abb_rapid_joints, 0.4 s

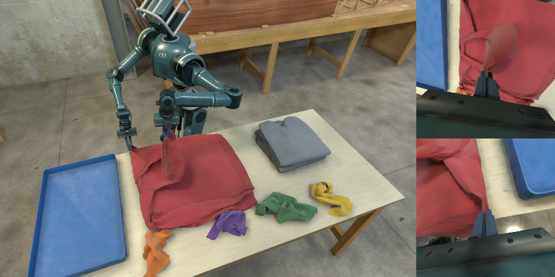R joints 60 8 -98 77 -124 39 6, 450 128 836, 22 52 -83, 96 -29 7, 4. L joints 100 97 -89 122 -87 92 -83, 335 421 1106, 14 -4 -99, -94 32 -14, 3. Torso joints 486. Base. Camera 698 1240 1938, -43 -57 -70, -80 60 0
T_ROB_R: MoveAbsJ [60.4,7.8,-98.3,77.2,-124.4,38.9,5.7], vmax, fine, tool0;
T_ROB_R: g_MoveTo 4.3;
T_ROB_L: MoveAbsJ [100.1,97.0,-89.0,122.4,-86.7,91.9,-83.4], vmax, fine, tool0;
T_ROB_L: g_MoveTo 2.7;
Set_torso [486.0];
Set_base [0.0,0.0,0.0];

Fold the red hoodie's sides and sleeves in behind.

T_ROB_R: MoveAbsJ [59.8,8.4,-97.3,75.8,-118.4,36.7,1.5], vmax, fine, tool0;
T_ROB_R: g_MoveTo 0.0;
T_ROB_L: MoveAbsJ [102.6,86.2,-83.9,115.1,-83.7,96.6,-80.3], vmax, fine, tool0;
T_ROB_L: g_MoveTo 0.0;
